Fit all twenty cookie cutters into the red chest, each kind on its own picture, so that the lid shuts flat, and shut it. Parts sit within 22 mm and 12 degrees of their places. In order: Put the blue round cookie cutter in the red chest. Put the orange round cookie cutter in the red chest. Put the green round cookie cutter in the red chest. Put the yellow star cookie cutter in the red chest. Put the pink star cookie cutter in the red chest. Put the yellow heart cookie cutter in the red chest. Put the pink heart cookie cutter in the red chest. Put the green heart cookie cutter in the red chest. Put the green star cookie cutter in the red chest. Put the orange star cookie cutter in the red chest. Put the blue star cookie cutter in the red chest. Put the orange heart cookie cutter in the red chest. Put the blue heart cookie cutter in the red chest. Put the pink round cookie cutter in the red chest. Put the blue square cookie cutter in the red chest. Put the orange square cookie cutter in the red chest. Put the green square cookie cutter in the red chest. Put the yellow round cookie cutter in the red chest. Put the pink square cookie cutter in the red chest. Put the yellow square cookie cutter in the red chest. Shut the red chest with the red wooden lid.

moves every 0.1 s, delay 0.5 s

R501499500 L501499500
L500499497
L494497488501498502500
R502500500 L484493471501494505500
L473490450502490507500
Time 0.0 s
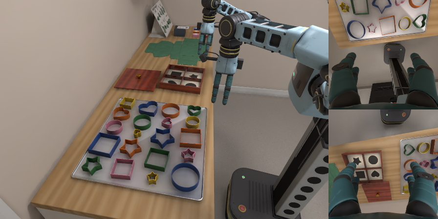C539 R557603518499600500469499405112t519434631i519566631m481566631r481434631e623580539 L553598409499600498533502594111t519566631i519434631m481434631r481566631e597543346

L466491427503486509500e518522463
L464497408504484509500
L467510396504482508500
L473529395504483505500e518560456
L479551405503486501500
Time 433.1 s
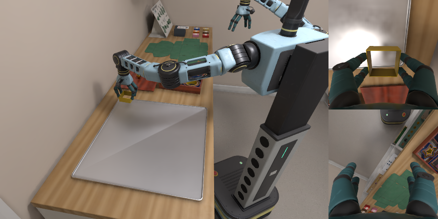C539 R628603601499600501408500461112t519434631i519566631m481566631r481434631e688580565 L450660494501600499404501527064t519541631i519460631m481460631r481541631e509603445

L537500539
L538499540
L538498541
L538499542
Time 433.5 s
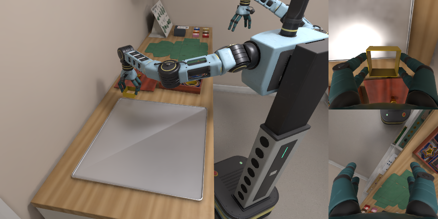C539 R628603601499600501408500461112t519434631i519566631m481566631r481434631e688580565 L456657501501600499404501527064t519541631i519460631m481460631r481541631e509603445

L538499542501501500500
L538499542
L538499541
L537499541
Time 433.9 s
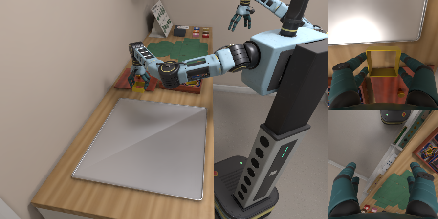C539 R628603601499600501408500461112t519434631i519566631m481566631r481434631e688580565 L468657514501600499404501527064t519541631i519460631m481460631r481541631e510606450

L537499540
L538499540
L538499541500501500500
L537498541
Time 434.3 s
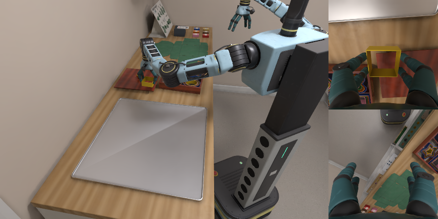C539 R628603601499600501408500461112t519434631i519566631m481566631r481434631e688580565 L481657529501600499404501528064t519541631i519460631m481460631r481541631e511610459

L537499541
L538499540
L539499540
L539499540
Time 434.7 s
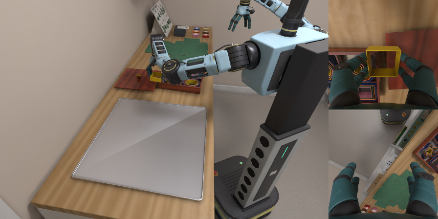C539 R628603601499600501408500461112t519434631i519566631m481566631r481434631e688580565 L493657543501600499404501528064t519541631i519460631m481460631r481541631e514613470

L538498539
L535498537
L530498532
L525499525501501500500
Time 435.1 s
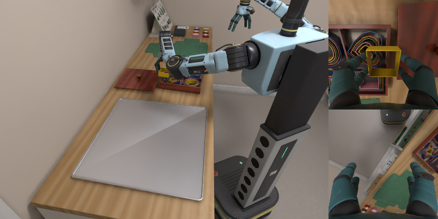C539 R628603601499600501408500461112t519434631i519566631m481566631r481434631e688580565 L506657558501600498404502529064t519541631i519460631m481460631r481541631e520614484

L518501517
L512502510
L506502504
L503502501
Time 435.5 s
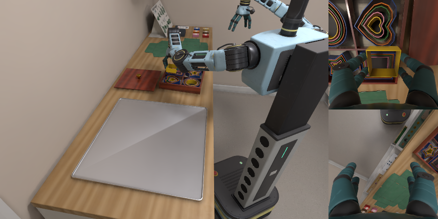C539 R628603601499600501408499461112t519434631i519566631m481566631r481434631e688580565 L519657572501600498404502528064t519541631i519460631m481460631r481541631e529612497

L501504499
L500505498
L500506498
L500506498
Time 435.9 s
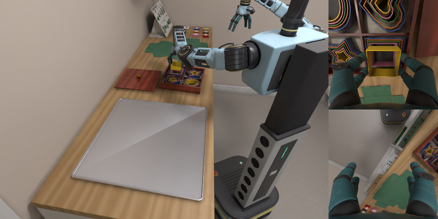C539 R628603601499600501408499461112t519434631i519566631m481566631r481434631e688580565 L526657579501600499404502529064t519541631i519460631m481460631r481541631e535609504

L501505498
L501503498
hold
hold
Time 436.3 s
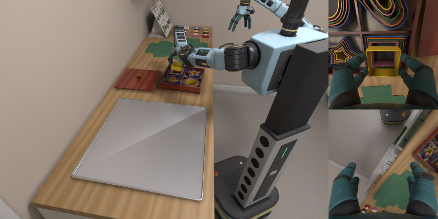C539 R628603601499600501408499461112t519434631i519566631m481566631r481434631e688580565 L526659580501600499404502529064t519541631i519460631m481460631r481541631e536610504

hold
hold
hold
L499500498
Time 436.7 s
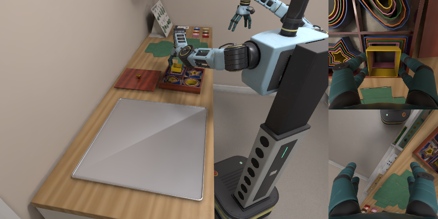C539 R628603601499600501408499461112t519434631i519566631m481566631r481434631e688580565 L526661580501600499404502529064t519541631i519460631m481460631r481541631e536610504

hold
hold
hold
hold
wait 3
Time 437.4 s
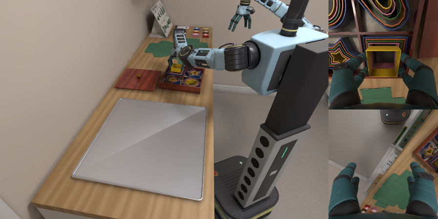C539 R628603601499600501408499461112t519434631i519566631m481566631r481434631e688580565 L526661580501600499404502529064t519541631i519460631m481460631r481541631e536610504

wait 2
L501500498500499500500
L501502498
L501504498
L501507498
L500509498
L500511498
L500509499
L500507499
hold
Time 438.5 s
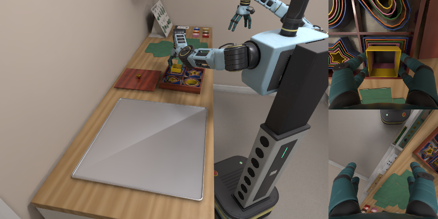C539 R628603601499600501408499461112t519434631i519566631m481566631r481434631e688580565 L526662580501600499404502528064t519541631i519460631m481460631r481541631e536611504

hold
hold
hold
hold
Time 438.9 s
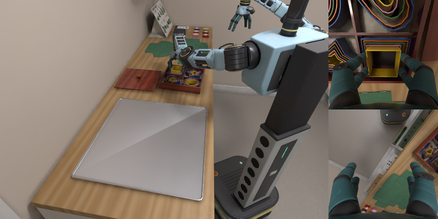C539 R628603601499600501408499461112t519434631i519566631m481566631r481434631e688580565 L526666580501600499404502529064t519541631i519460631m481460631r481541631e537612504

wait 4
Lt500498500i500502500m500502500r500498500
Lt500499500i500501500m500501500r500499500
Lt500502500i500498500m500498500r500502500
Lt500504500i500496500m500496500r500504500
Lt500505500i500495500m500495500r500505500
Lr500503500
Li500498500
hold
hold
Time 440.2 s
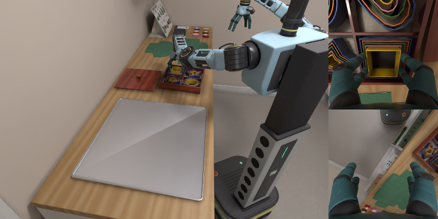C539 R628603601499600501408499461112t519434631i519566631m481566631r481434631e688580565 L525667580501600499404502528066t519541631i519459631m481459631r481542631e537612504

hold
hold
hold
L501495498
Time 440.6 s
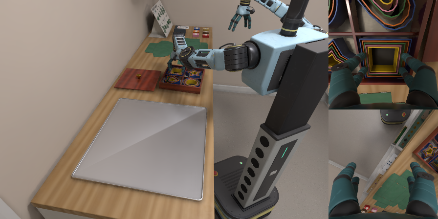C539 R628603601499600501408499461112t519434631i519566631m481566631r481434631e688580565 L526667580501600499404502528075t519546631i519455631m481454631r481545631e537612504

L501490498
L500482499e502496503
L500478499
L501479499
L501483498
hold
L501495498
hold
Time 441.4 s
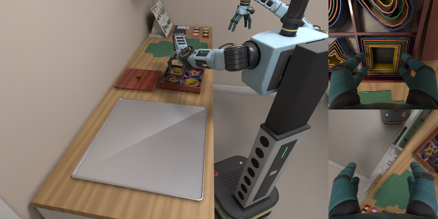C539 R628603601499600501408499461112t519434631i519566631m481566631r481434631e688580565 L525664580501600499404501528075t519546631i519455631m481454631r481545631e537611504

hold
hold
B503499498
B510495493
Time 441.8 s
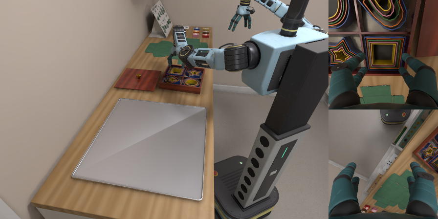C539 R628603601499600501408499461112t519434631i519566631m481566631r481434631e688580565 L526658580501600499404501528075t519546631i519455631m481454631r481545631e536610504

B520490485
B530486478
B538482473
B543479469
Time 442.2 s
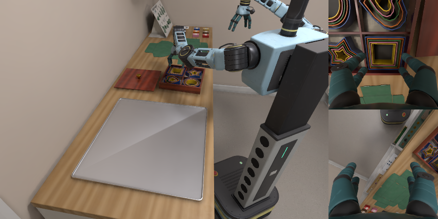C539 R628603601499600501408499461112t519434631i519566631m481566631r481434631e688580565 L526658580501600499404502529075t519546631i519455631m481454631r481545631e536610504

B545478467
B544478468
B540480470
B534483475
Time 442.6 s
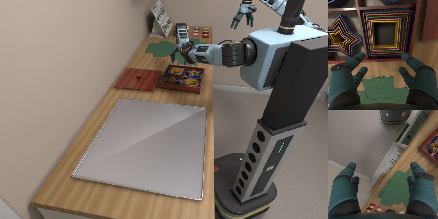C539 R636603612499600501406500466112t519434631i519566631m481566631r481434631e692580572 L532658596501600499406502533075t519546631i519455631m481454631r481545631e539610517

B525488481
B515493488
B506497495
hold
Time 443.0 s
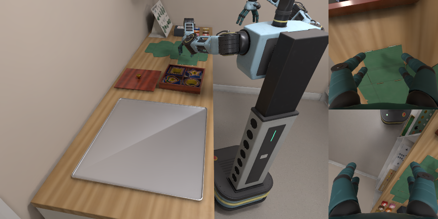C539 R653603634499600501403499475112t519434631i519566631m481566631r481434631e705580587 L548658628501600499409502542075t519546631i519455631m481454631r481545631e546610547

hold
L500500499
hold
hold
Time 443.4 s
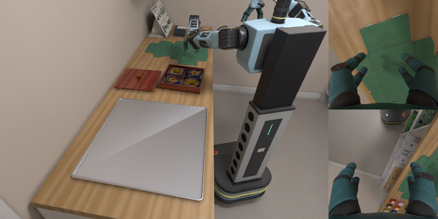C539 R663603644499600501402499480112t519434631i519566631m481566631r481434631e714580596 L558658643501600498412501547075t519546631i519455631m481454631r481545631e552610565

hold
hold
L499499497t500497501i500502500m500502500r500498500
L497499496t500496500i500504500m500504500r500496500
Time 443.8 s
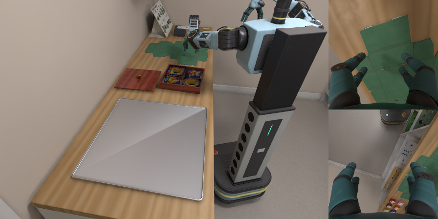C539 R662603642499600501402499480112t519434631i519566631m481566631r481434631e714580596 L557658642501600499412502547075t519546631i519455631m481454631r481545631e553610566

L492499493500499500500t500493500i500510500m500510500r500490500
L486499488t500495500i500505500m500504500r500496500
L476499480500498500500t500499500i500501500m500501500r500499500
L467500473500497500500t500495500i500506500m500506500r500494500
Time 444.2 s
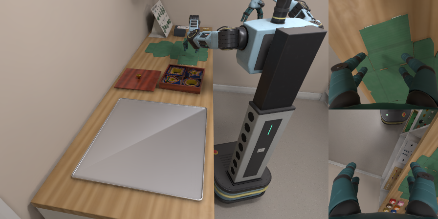C539 R662603643499600501402499480112t519434631i519566631m481566631r481434631e714580596 L558658642501600499412502547075t519546631i519455631m481454631r481545631e553610566

L459500467500497500500t500496500i500503500m500504500r500497500
L455500464500496500500i500505500m500505500r500495500
L453500462500496500500t500497500m500503500
L453500461499496500500t500496499i500506499m500505499r500494499
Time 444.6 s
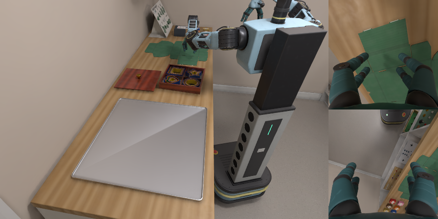C539 R662603643499600501402499480112t519434631i519566631m481566631r481434631e714580596 L554658640501600499411501546062t519540631i519461631m481461631r481539631e551611564

L452500460499496499500t500496500i500504500m500504500r500496500
L452500461499496499500t500497500i500505499m500505499r500495499
L452499462500496500500t500493499i500510498m500510498r500490498
L453499462499496500500t500495500i500505500m500505500r500495500
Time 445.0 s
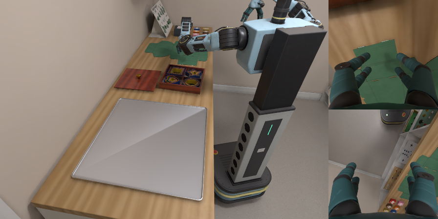C539 R662603643499600501402499480112t519434631i519566631m481566631r481434631e714580596 L540658629501600500409501542054t519536631i519465631m481465631r481535631e539614555

L453498462499496500500t500496501
L453498461499496500500t500498500i500502500m500503500r500497500
L453498461500496501500t500496501i500502501m500503501r500498501
L453499461500496501500t500497499i500505499m500505499r500495499
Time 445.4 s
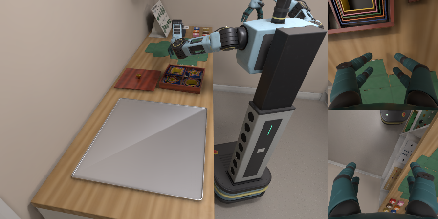C539 R662603643499600501402499480112t519434631i519566631m481566631r481434631e714580596 L524658616502600499408502538044t519531631i519470631m481470631r481530631e528615542

L453500461500496500500t500498500i500501500m500501500r500499500
L452499461500496500500
L452499461500496500500i500499501m500499501r500501501
L453498461500495501500
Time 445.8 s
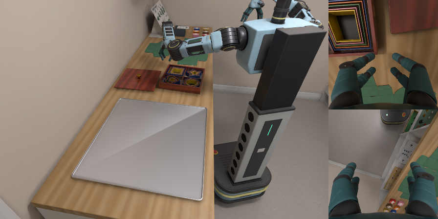C539 R662603643499600501402499480112t519434631i519566631m481566631r481434631e714580596 L507658603502600499406502534034t519526631i519475630m481475631r481524631e521612530

L454498461499495501500
L455499461499496501500
L456499463500496501500
L459500466500496500500
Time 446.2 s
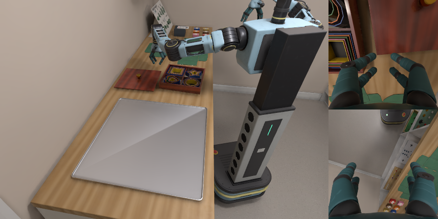C539 R662603643499600501402499480112t519434631i519566631m481566631r481434631e714580596 L490658590502600499404502529029t519523631i519477630m481478630r481522630e517607519

L464503471
L471507476500498501500
L480512484
L489513490499499501500
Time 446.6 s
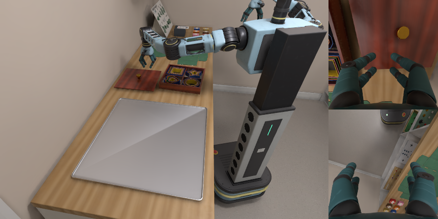C539 R662603643499600501402499480112t519434631i519566631m481566631r481434631e714580596 L474658577502600499403502524030t519523631i519477631m481477631r481523631e515603513

L496511495
L499507497
L501503498
hold
